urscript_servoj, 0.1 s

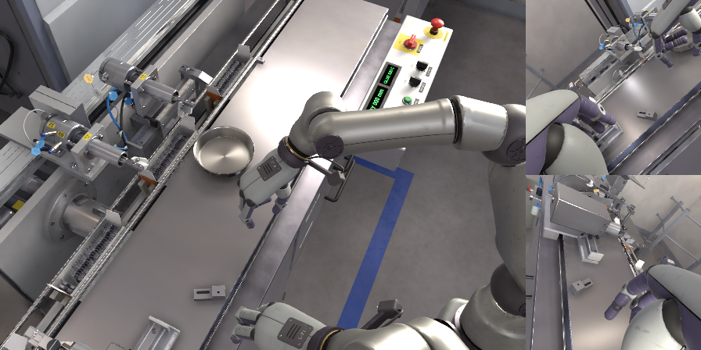R joints -10 21 84 1 46 -35, 554 -209 140, 0 1 -100, 77 63 0, 21, tips 17 21 137, 25 81 138, 6 36 99, -11 31 89. L joints -41 12 102 -36 47 35, 461 52 226, 0 0 -100, -94 35 0, 106, tips 17 12 136, 28 -115 137, 6 -116 138, -18 -116 134. Camera 476 251 958, 10 -56 -82, -97 -24 4
servoj([-0.1683, 0.3747, 1.4714, 0.0210, 0.8040, -0.6149]) # right
rq_move(204) # right
set_thumb([0.017, 0.021, 0.137]) # right
set_index([0.025, 0.081, 0.138]) # right
set_middle([0.006, 0.036, 0.099]) # right
set_ring([-0.011, 0.031, 0.089]) # right
servoj([-0.7112, 0.2106, 1.7878, -0.6267, 0.8175, 0.6088]) # left
rq_move(0) # left
set_thumb([0.017, 0.012, 0.136]) # left
set_index([0.028, -0.115, 0.137]) # left
set_middle([0.006, -0.116, 0.138]) # left
set_ring([-0.018, -0.116, 0.134]) # left

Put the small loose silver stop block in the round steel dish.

servoj([-0.1784, 0.4721, 1.3587, 0.1200, 0.8781, -0.7935]) # right
rq_move(203) # right
set_thumb([0.017, 0.021, 0.136]) # right
set_index([0.025, 0.080, 0.138]) # right
set_middle([0.005, 0.036, 0.099]) # right
servoj([-0.7106, 0.2107, 1.7871, -0.6245, 0.8172, 0.6071]) # left
